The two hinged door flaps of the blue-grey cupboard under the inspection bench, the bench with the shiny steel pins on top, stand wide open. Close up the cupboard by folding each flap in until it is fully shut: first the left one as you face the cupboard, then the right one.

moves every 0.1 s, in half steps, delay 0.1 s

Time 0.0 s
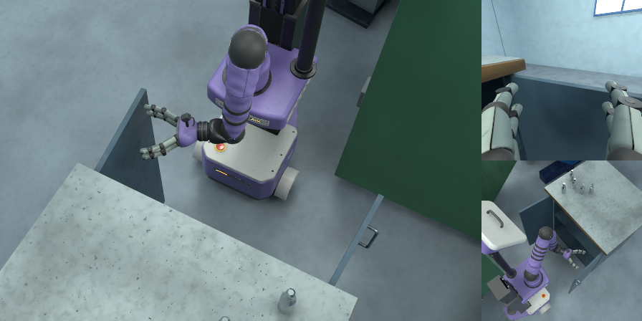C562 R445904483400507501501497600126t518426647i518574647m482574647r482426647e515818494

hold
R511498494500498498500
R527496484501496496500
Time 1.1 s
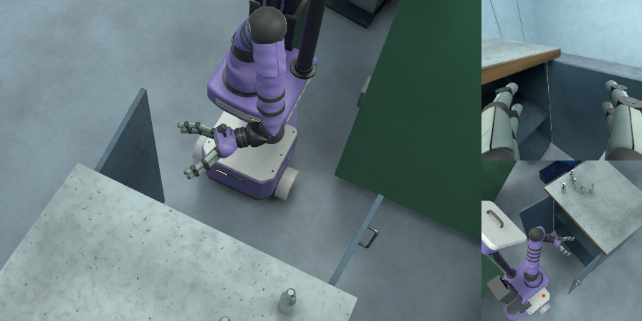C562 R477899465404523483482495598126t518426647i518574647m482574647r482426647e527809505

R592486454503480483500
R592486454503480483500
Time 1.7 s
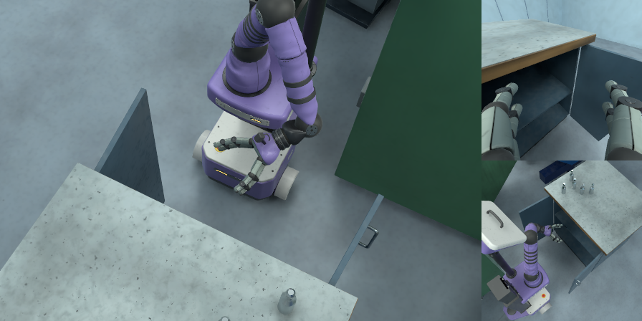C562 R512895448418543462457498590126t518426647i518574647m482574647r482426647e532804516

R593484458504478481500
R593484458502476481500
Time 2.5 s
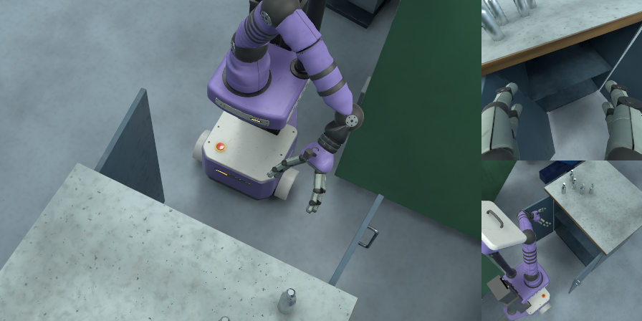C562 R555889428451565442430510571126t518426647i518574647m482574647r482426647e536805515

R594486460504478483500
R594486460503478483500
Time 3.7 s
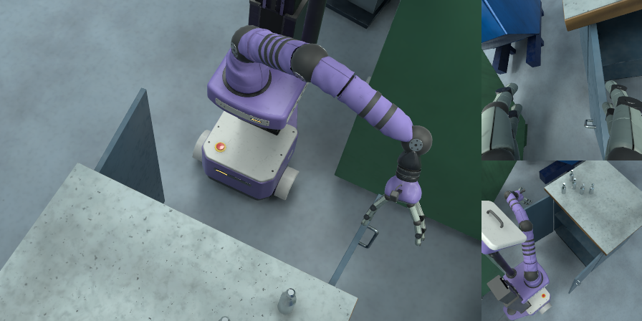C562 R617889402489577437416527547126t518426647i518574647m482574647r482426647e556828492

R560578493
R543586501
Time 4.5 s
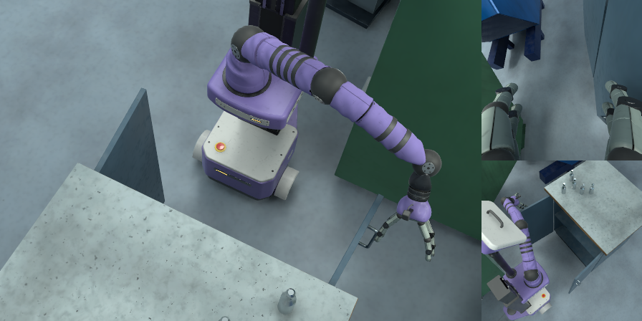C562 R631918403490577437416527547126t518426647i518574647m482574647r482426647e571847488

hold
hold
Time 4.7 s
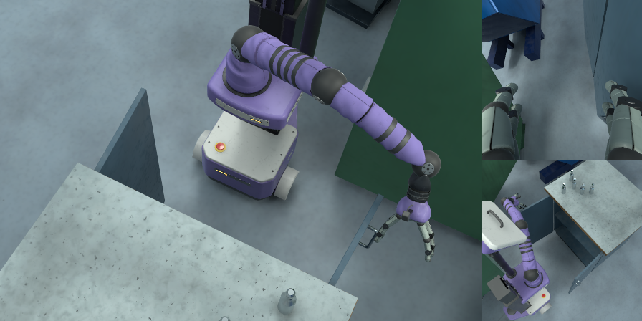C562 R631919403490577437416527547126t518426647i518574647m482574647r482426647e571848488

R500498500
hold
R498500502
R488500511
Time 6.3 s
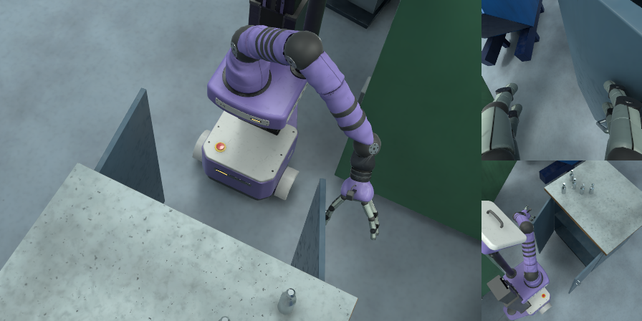C562 R592925419490574433410522538126t518426647i518573647m482574647r482426647e551821497

R398536501499488513500i500506497
R400540493499486513500
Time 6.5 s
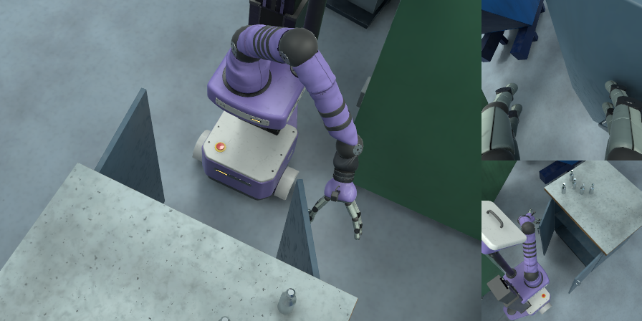C562 R580929420490573432407518533126t518426647i518574647m482574647r482426647e547819498

R401540484499486513500
R402538474499488513500
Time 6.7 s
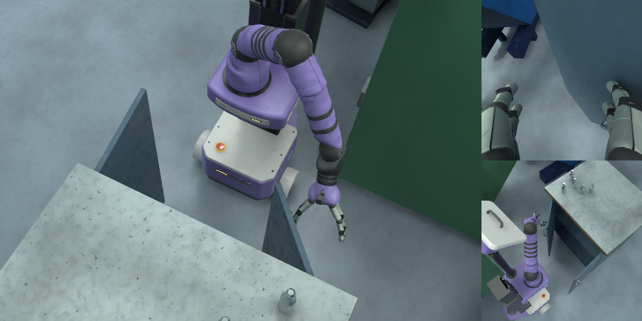C562 R566934418490572431404513527126t518426647i518575646m482574647r482426647e542820495

R405538465498488511500
R409536456498486511500i500502499
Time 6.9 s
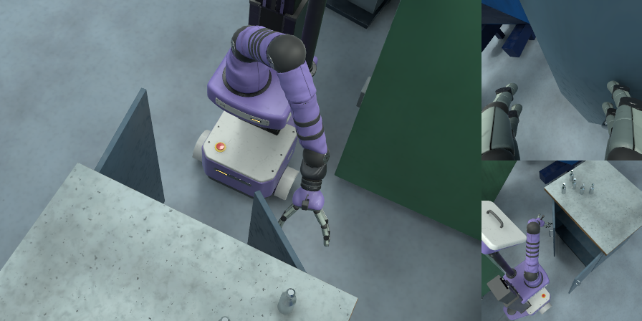C562 R556939415490571430403508522126t518426647i518576645m482574647r482426647e537822491

R413532449498488511500
R425526444498490509500i500501500
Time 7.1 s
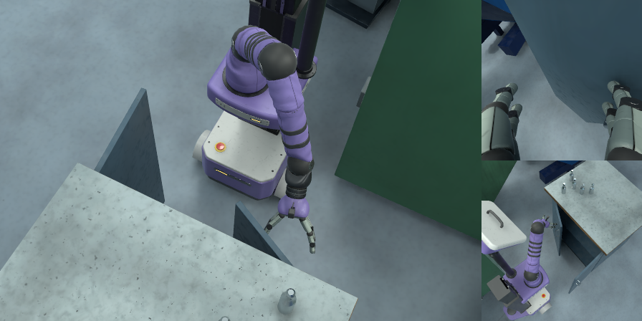C562 R548942411491570430402505518126t518426647i518576645m482574647r482426647e534823489

R437520446497492507500
R449514452499494504500i500500501
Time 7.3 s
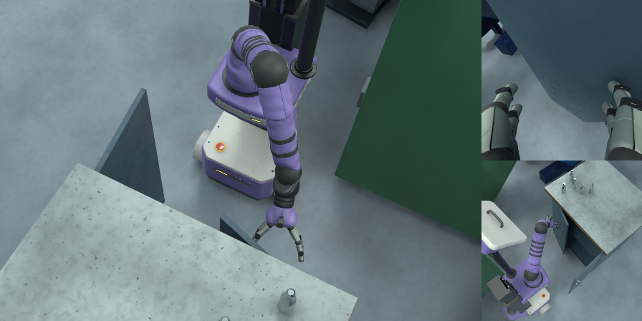C562 R540945404491570429401502515126t518426647i518577645m482574647r482426647e529827485

R460508457498496502500i500499501
R470504463i500498501
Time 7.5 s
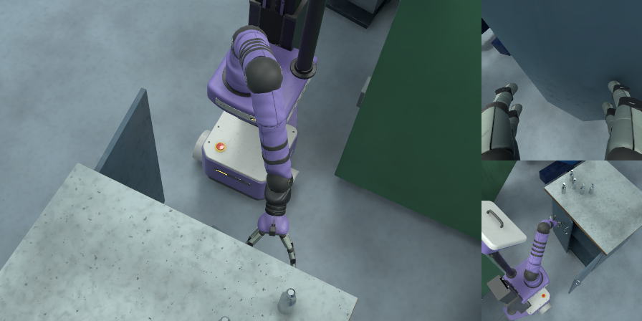C562 R534946398491569428401500513126t518426647i518577646m482574647r482426647e524830481

R477504470498498500500i500497501
R485500477
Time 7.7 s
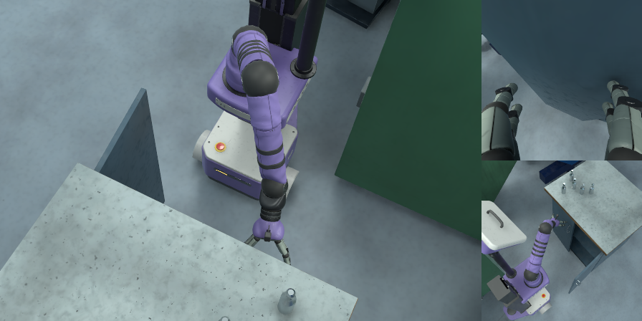C562 R531947395491569428401500512126t518426647i518576646m482574647r482426647e523832480

R490500484
R494500489
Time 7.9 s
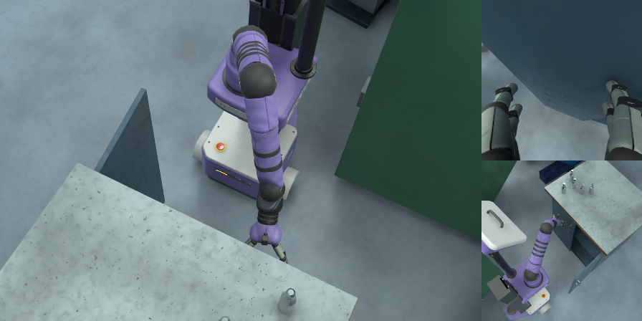C562 R530947393491568428401500512126t518426647i518575646m482574647r482426647e522832480

R494500491
R496500493i500499500
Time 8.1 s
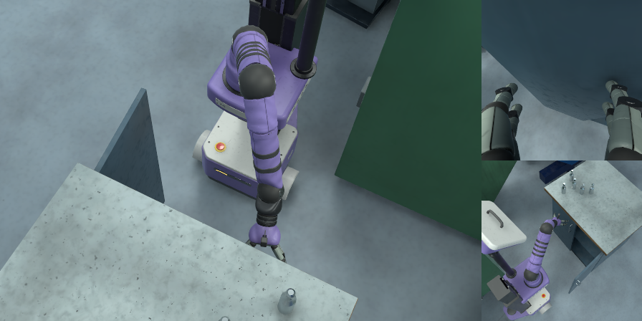C562 R530947392491568428401500512126t518426647i518574647m482574647r482426647e522833479

R499500494
R497498497
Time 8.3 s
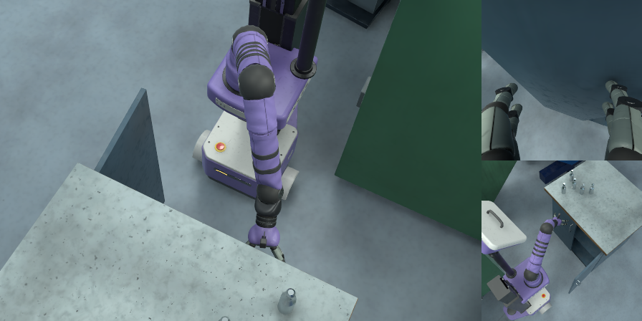C562 R529947391491568428401500512126t518426647i518574647m482574647r482426647e522833479

R497498497
R499498496
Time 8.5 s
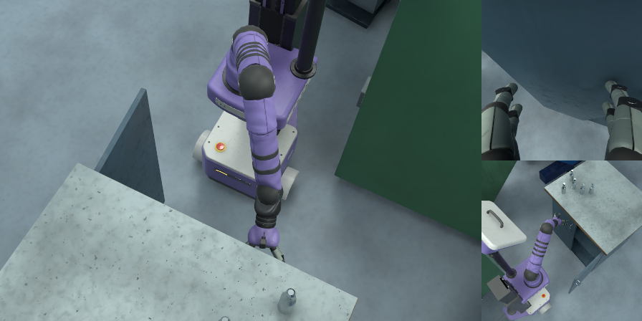C562 R529947391491568428401500512126t518426647i518573647m482574647r482426647e521833479

R499500494
R497500495
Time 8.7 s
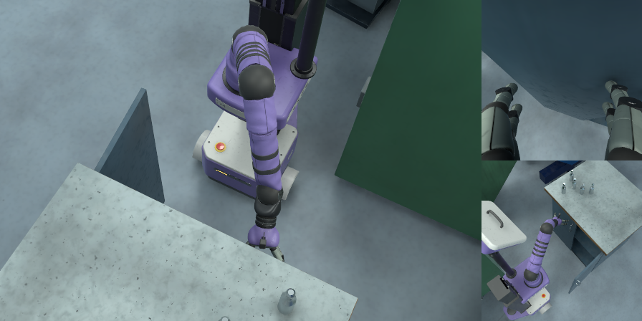C562 R529947391491568428401500512126t518426647i518574646m482574647r482426647e522834479

R494500493
hold
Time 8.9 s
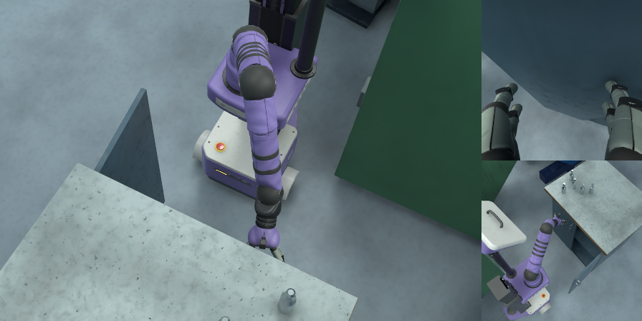C562 R529947391491568428401500513126t518426647i518573646m482574647r482426647e522834479

hold
R497492513i500501500
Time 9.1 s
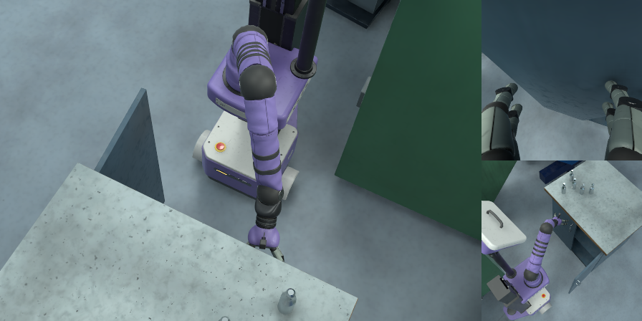C562 R529947391490568428401500513126t518426647i518573647m482574647r482426647e522834479

R497484535500498500500
R498476558500502500500
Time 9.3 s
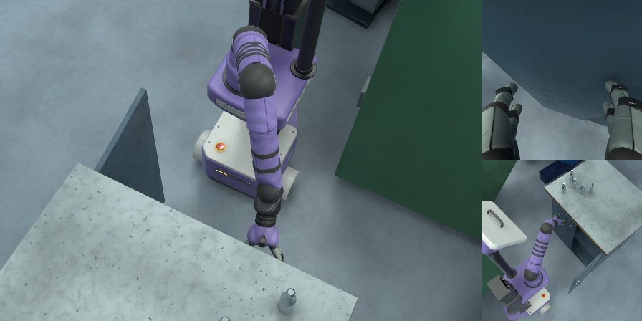C562 R528945394491568428401500513126t518426647i518574646m482574647r482426647e521831481

R495468571502504500500
R484458579502506500500
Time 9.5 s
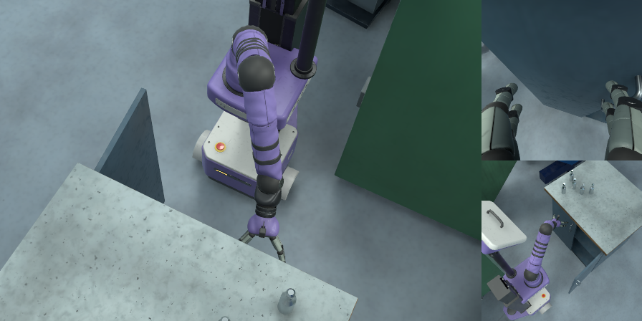C562 R528943400490568428401500514126t518426647i518574646m482574647r482426647e521829482

R471452584502508500500
R458448581503510497500
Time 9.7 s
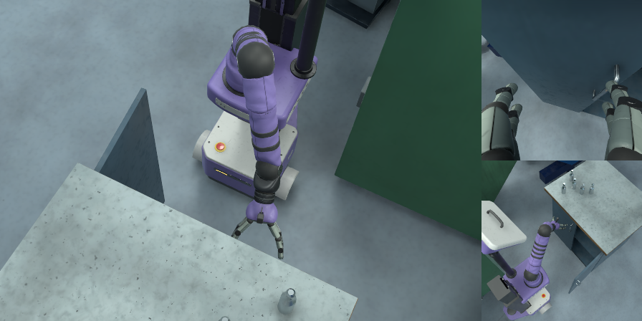C562 R525936411487569428402500517126t518426647i518574646m482574647r482426647e520819492

R446446575503512497500
R436446565504512499500
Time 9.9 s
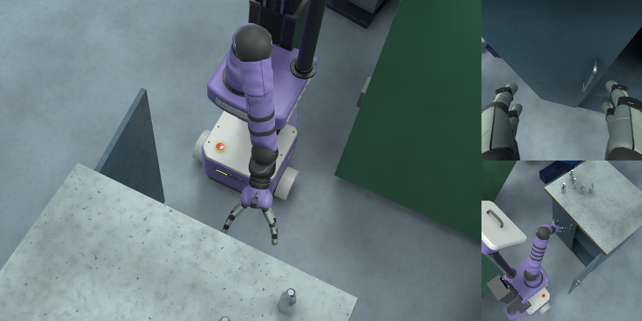C562 R521932418486570430402501521126t518426647i518574646m482574647r482426647e519816496

R428448556504512499500
R421448550504512499500
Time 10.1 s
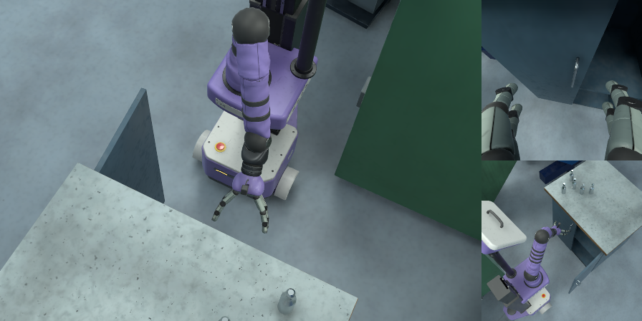C562 R513926425483570431403501525126t518426647i518574646m482574647r482426647e517809504

R418450546504512499500
R415454545502514500500
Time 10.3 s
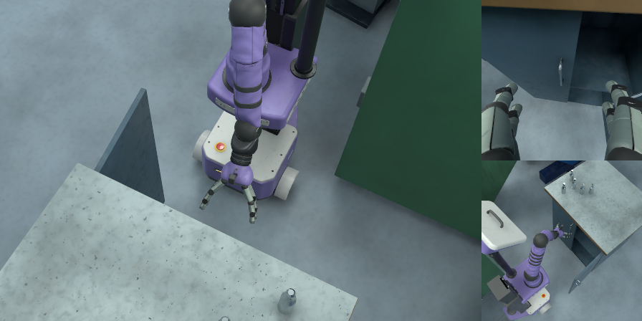C562 R502919432480571433405501530126t518426647i518574646m482574647r482426647e514803517

R413456543502514500500
R413458543504514499500
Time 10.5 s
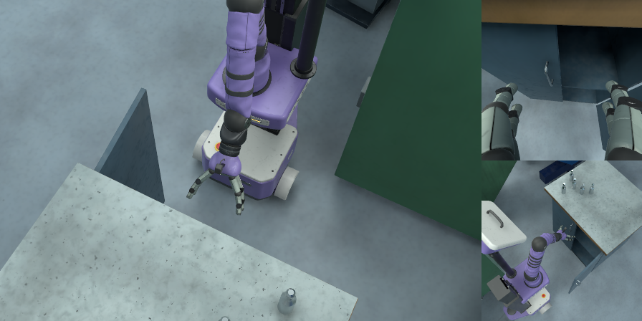C562 R494915435477572434406501534126t518426647i518574646m482574647r482426647e513801521

R413458545504514499500
R412462545504512499500e488488558
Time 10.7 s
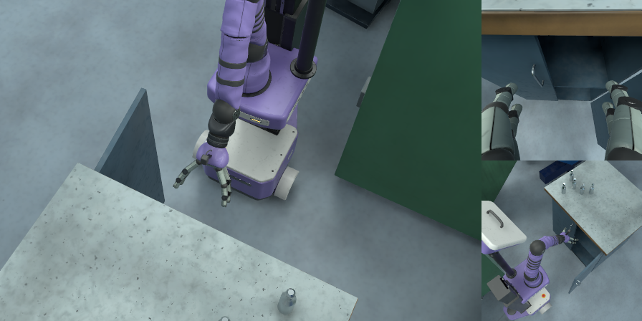C562 R482909442473573437408501540126t518426647i518574646m482574647r482426647e512798531

R413466545504512499500e484492550
R426472538502510500500
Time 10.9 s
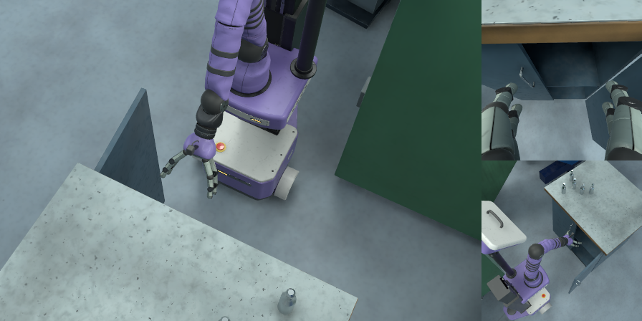C562 R475906446472574439410501543126t518426647i518574646m482574647r482426647e511798534

R444478532502508500500
R447482530502508500500
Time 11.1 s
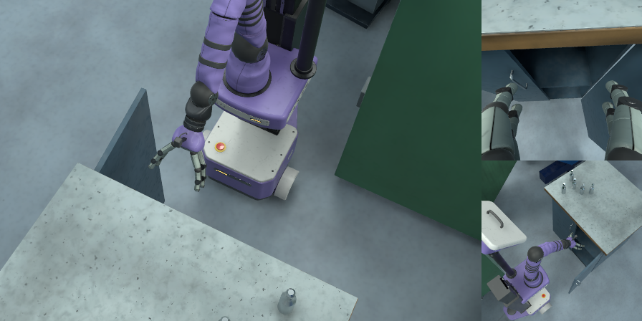C562 R466903450469574441412501547126t518426647i518574646m482574647r482426647e510797540

R451482529502508500500
R457484528500506500500
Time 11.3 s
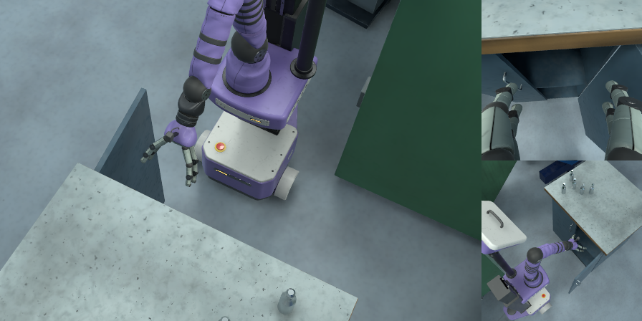C562 R461901453468575442413501549126t518426647i518574646m482574647r482426647e510797541

R460486525500504500500
R460488525500504498500
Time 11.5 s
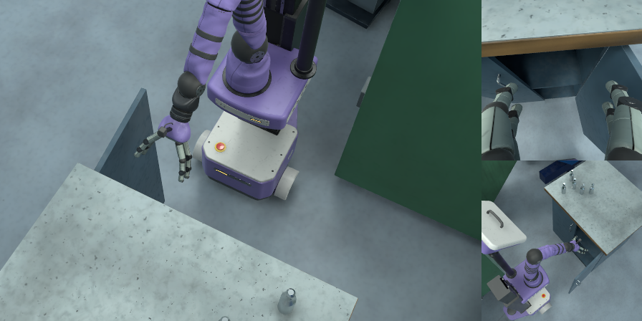C562 R457900455466575443414500551126t518426647i518574646m482574647r482426647e510796543

R458486525500506498500
R448482534502508500500
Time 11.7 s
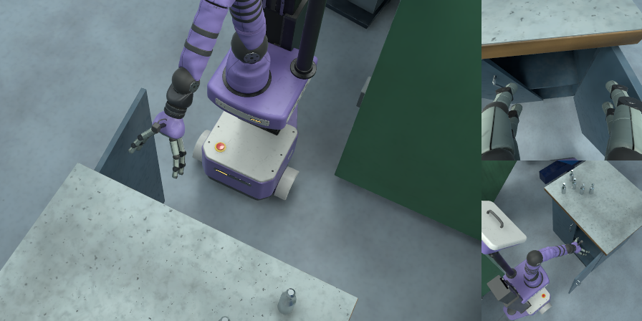C562 R451898459466575444415501553126t518426647i518574646m482574647r482426647e508796547

R439480542502508500500
R432480547502508498500e497500515
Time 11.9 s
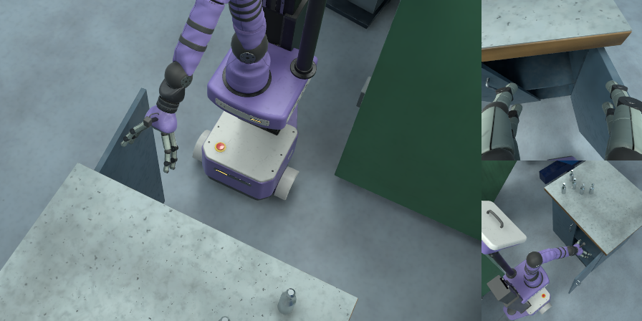C562 R445896463464576446417501555126t518426647i518574646m482574647r482426647e507796549

R422480557502510498500e499500506
R419478560502512500500
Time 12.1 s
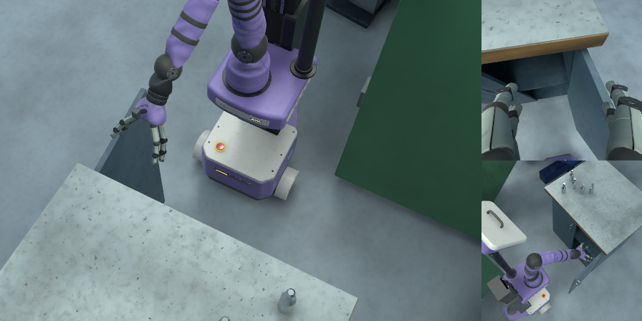C562 R436894469463577447419501558126t518426647i518574646m482574647r482426647e507796550

R416482565502512500500
R416488567502512500500
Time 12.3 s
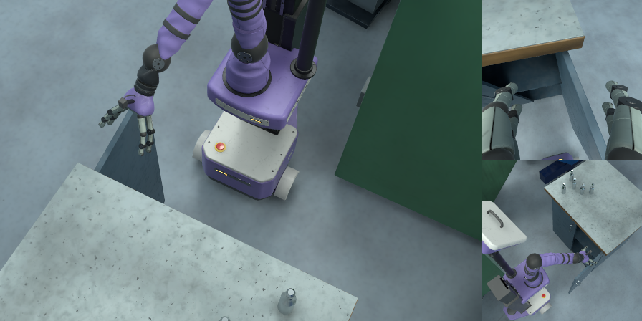C562 R429892475461577449421501561126t518426647i518574646m482574647r482426647e506796550

R419492570504510499500
R423500572504510499500
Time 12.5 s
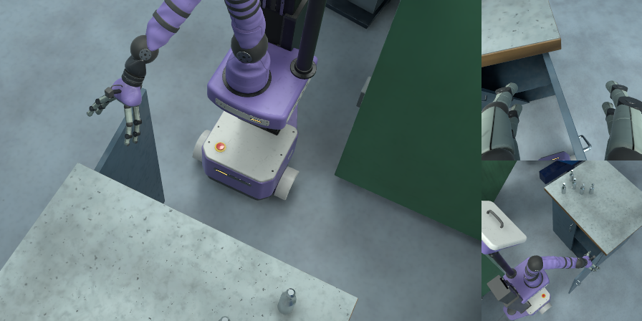C562 R420891482460577451424501564126t518426647i518574646m482574647r482426647e503797552

R426514573502508500500
R434530573500506500500
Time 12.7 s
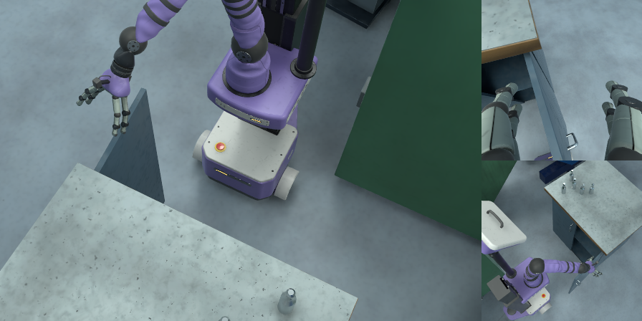C562 R411891490459578454426501567126t518426647i518574646m482574647r482426647e499797554

R446548575
R461564568
